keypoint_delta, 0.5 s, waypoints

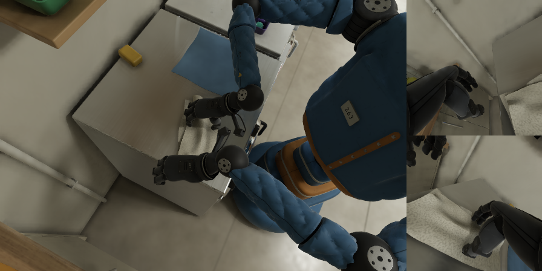R 65 737 357, -3 100 1, -98 -3 22, 62, tips 17 7 124, 27 85 124, 6 86 125, -16 86 121. L -19 685 178, -13 99 0, 99 13 -2, 43, tips 17 -17 124, 26 -77 125, 6 -77 125, -15 -77 121. Camera 1618, 9 92 39, 100 -9 0

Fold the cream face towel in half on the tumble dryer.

R495511500511500496487498504t501494500i500507500m500507500r500505500 L501499501503502499495500499t500500500i500500500m500500500r500501500
